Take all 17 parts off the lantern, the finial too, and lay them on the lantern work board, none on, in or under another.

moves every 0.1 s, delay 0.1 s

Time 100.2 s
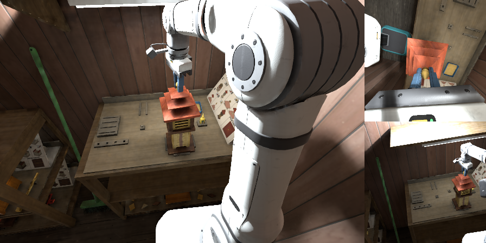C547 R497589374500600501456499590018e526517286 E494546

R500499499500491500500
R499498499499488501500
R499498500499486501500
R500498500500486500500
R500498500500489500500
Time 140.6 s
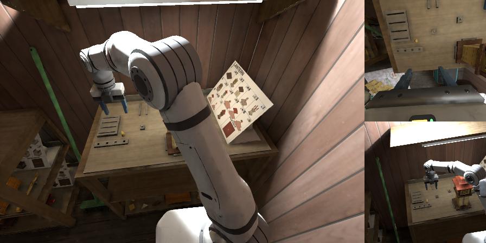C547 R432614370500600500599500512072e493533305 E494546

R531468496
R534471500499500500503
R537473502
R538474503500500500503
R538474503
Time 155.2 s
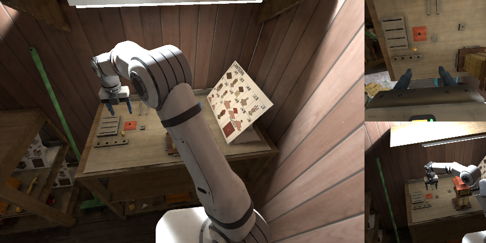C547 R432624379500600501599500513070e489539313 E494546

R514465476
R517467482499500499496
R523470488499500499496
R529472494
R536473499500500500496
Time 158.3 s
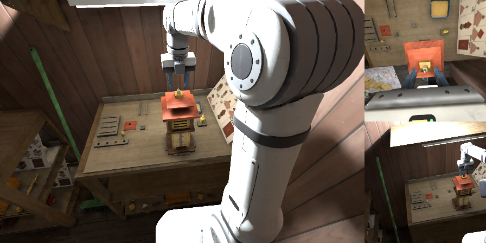C547 R497590375500600500599500513045e525517287 E494546

R499513499
R500508500500499500500
R500504500
hold
hold
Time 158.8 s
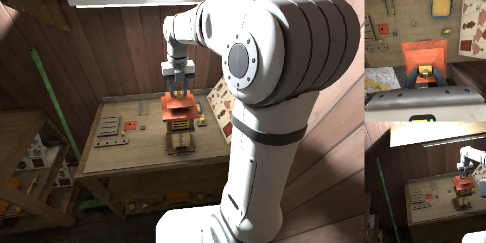C547 R497596375500600500599500514042e525518288 E494546

hold
R500499500500500500496
hold
hold
R501500500500500500496
hold
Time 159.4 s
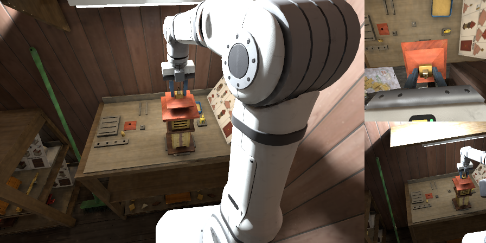C547 R497596375500600500599500514034e525518288 E494546

R500500500500500500496
hold
R500500500500500500496
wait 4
R500499500
R500497500
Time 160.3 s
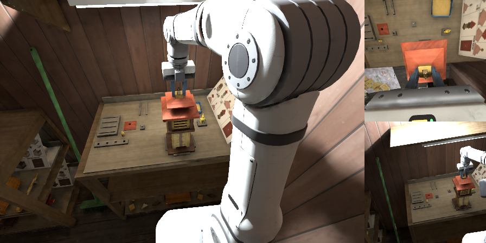C547 R497596375500600500599500514032e525518288 E494546

R500495500
R500494500
R500494500
R500494500
R500494500
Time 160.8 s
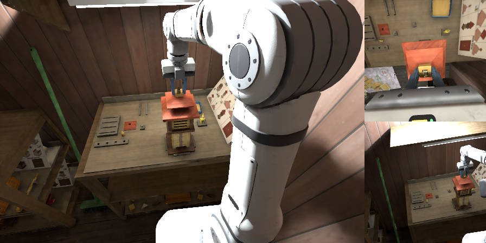C547 R497593375500600500599500514032e525518288 E494546

R500493500
R500493500
R500493499
R500494499
R500494499
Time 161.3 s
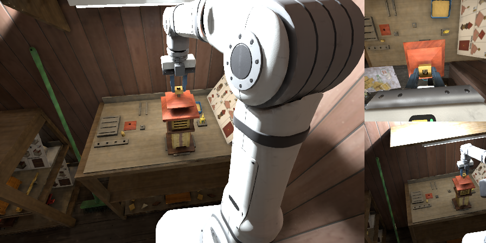C547 R497590374500600500599500514032e525517287 E494546

R500494500
R500493500
R500494500
R501496500
hold
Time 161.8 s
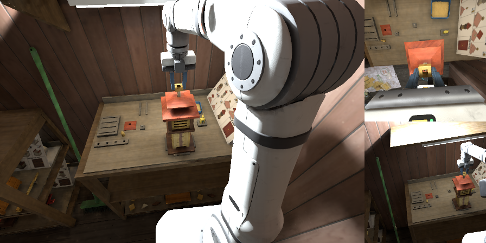C547 R497587374500600500599500514032e525517287 E494546

hold
hold
R496494499500498500500
R491489498500496500500
R479490496500491500500
R468496494500487500500
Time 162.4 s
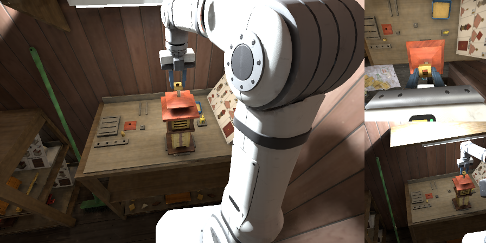C547 R496585374500600500599500517032e525517286 E494546

R461501493500484500500
R460503494500484500500
R461508494500483500500
R461514495500483501500
R461520496500484501500
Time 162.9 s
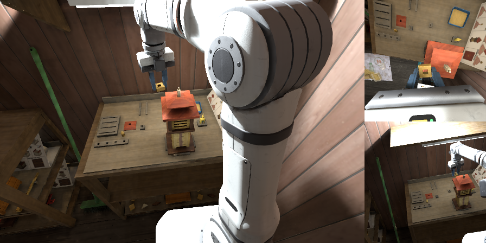C547 R477585371501600500591499542032e519518289 E494546

R462524496500484501500
R462526497500484500500
R462526498500484500500
R462526498500484500500
R463526498500483501500
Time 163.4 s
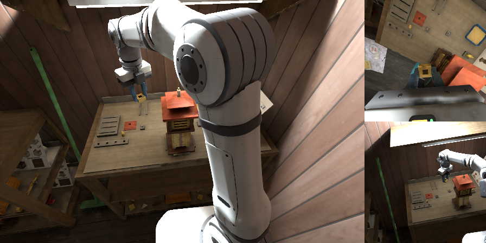C547 R458597370501600500575499566032e510522295 E494546

R465526499500483501500
R467527501500484501500
R471530504500484500500
R476531507500484500500
R482533510500483501500
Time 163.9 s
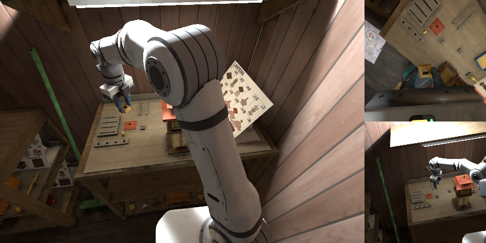C547 R440611370500600500552500585032e499529303 E494546

R486533514501484501500
R488534517501484501500
R489534517500484500500
R490534518500484500500
R491535518500484500500
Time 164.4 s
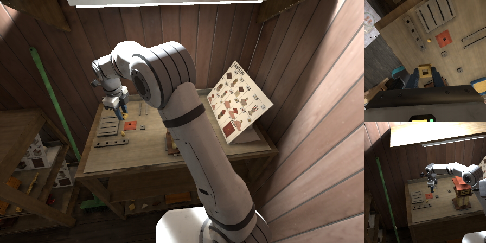C547 R432628378500600500526500597032e490538312 E494546

R491535519501483500500
R490536518501483500500
R491537515500484501500
R494539512500486501500
R496541509500491500500
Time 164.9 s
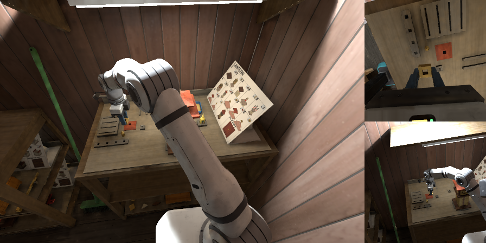C547 R428647387500600500496500600032e483551322 E494546

R497542507
R498540504
R500535502
R501527500
R500520500
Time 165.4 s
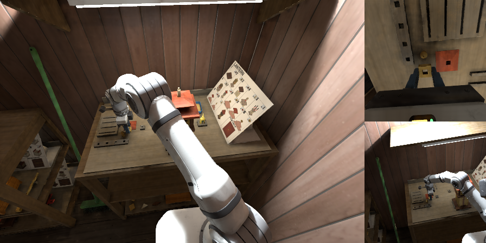C547 R426667390500600500488500599032e478562328 E494546

R500510500
R500503500
hold
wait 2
R500501500
R500502500
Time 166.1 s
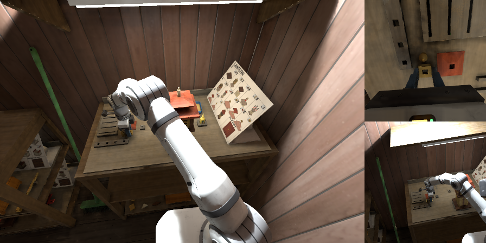C547 R427673390500600500488500599032e477565330 E494546

R500503500
R500503499
R500503499
R500503499
R500503499
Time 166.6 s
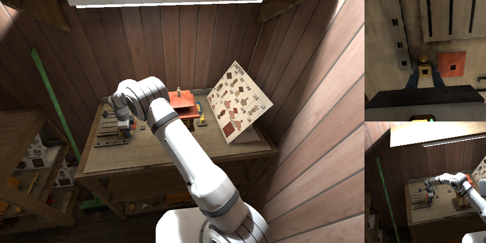C547 R426674390500600500489500599032e477565330 E494546

R500503499
R500503500
R500500500
hold
hold
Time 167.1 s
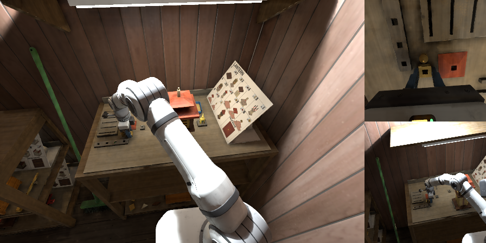C547 R426675390500600500489500599032e476566330 E494546

hold
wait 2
R500500499500500500514
R500500499500500500507
hold
hold
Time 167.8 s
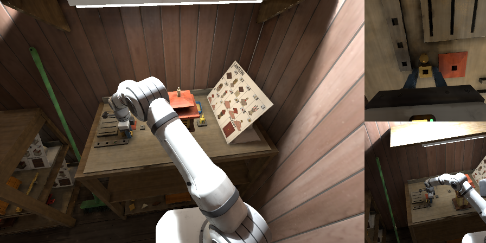C547 R426675389500600500488500599039e477565330 E494546

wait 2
R500489500
R501478500
R501465499
R502459497500501500505
R503456493500505500500
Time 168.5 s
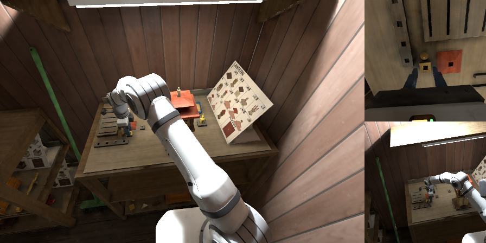C547 R427667389500600500488500599039e478561328 E494546

R505456489500509500512
R507457485500513500500
R509457483500515500518
R509458483500516500500
R509458483500516500508
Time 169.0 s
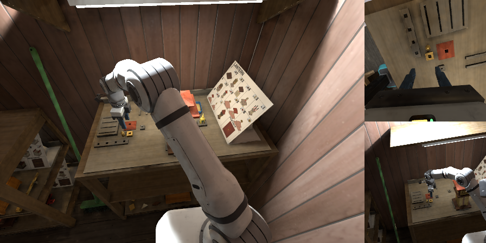C547 R429645384499600501506499600055e485547319 E494546

R510459482500517500500
R511459481500517500506
R511459481499516500500
R511459482499516499507
R513461485500517499500
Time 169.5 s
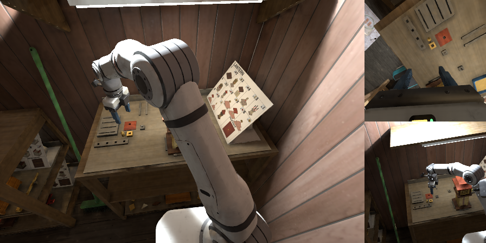C547 R434624374499600501534499594070e493534308 E494546

R517463487500517500506
R524467493500516500500
R529471499499516500507
R532474503499516500500
R533475504500516500506
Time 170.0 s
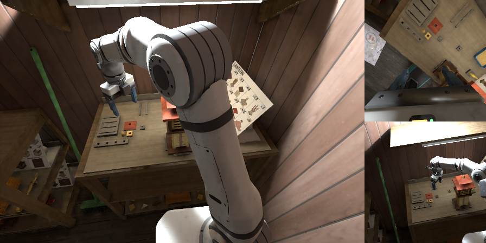C547 R445606369500600501560499580090e503526299 E494546

R534475503500516500500
R535475502500517499506
R535475502500517499500
R536475501500516500507
R536476501500516500500
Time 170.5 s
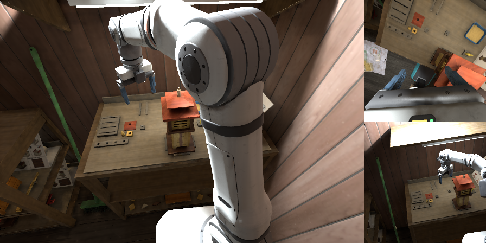C547 R462593370500600501581499559102e513521293 E494546

R537478502500516500500
R538482505500516499500
R540487507500517499500
R542494508499517499500
R541501507500516500500
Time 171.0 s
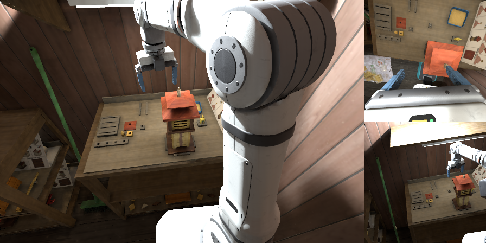C547 R481583372500600501594499533109e521518288 E494546

R535511506500513500500
R527519503500509500500
R515526502500505499500
R505530501
R501526501
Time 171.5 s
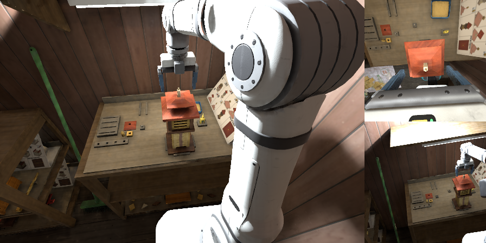C547 R497590374500600501599500514109e525517287 E494546

R500519500
R501509500
R500503499
hold
R500500500
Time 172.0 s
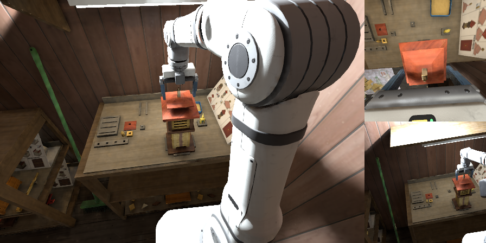C547 R497598374501600501599499513109e525518288 E494546

hold
R500501501
R499503501499500501500
R499504501
R500504501
R500503501
R500503500
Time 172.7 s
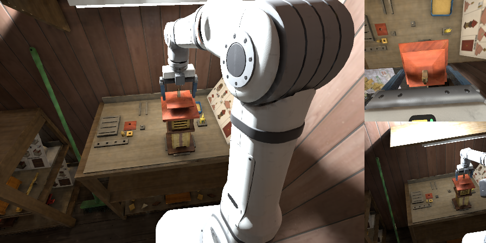C547 R497599375500600500599500513109e525518289 E494546

R499503500
R499504500
R500504500
R500504500
hold
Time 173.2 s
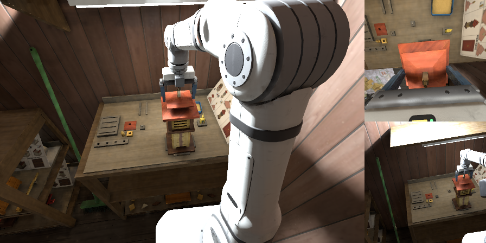C547 R497601375500600500599500513109e524518290 E494546

hold
hold
R501500500500499500495
hold
R500500500500500500500
hold
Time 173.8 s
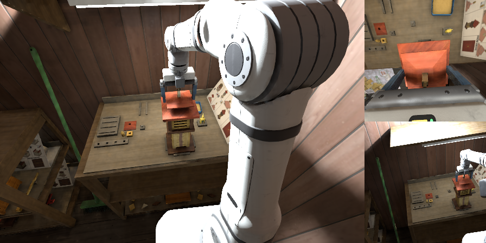C547 R497602375500600500599500514107e524518290 E494546

R500500500500500500495
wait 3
R500498500
R500496500
R500494500
R500493500
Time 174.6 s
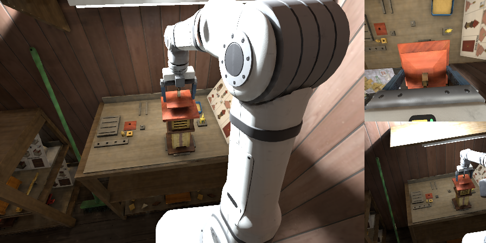C547 R497601375500600500599500514105e524518290 E494546

R500493500
R500493500
R500493500
R500493500
R500494500
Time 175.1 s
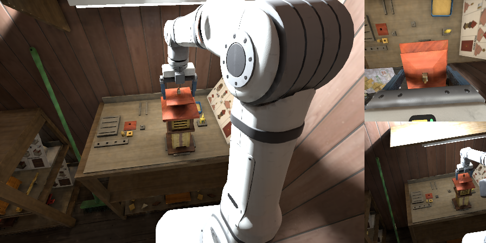C547 R497598375500600500599500514105e525518289 E494546

R500494500
R500493500
R500493500
R500493500
R500494500
